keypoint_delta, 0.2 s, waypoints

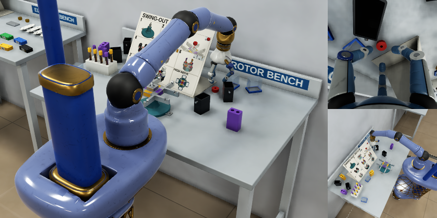R 229 873 1644, -10 99 8, -97 -12 20, 50, tips 0 -33 146, 28 16 146, -28 16 147. Base. Camera 943, 0 53 85, 100 1 0

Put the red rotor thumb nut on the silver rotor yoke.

R500508501t500499501i500500499m500500501 B500500500
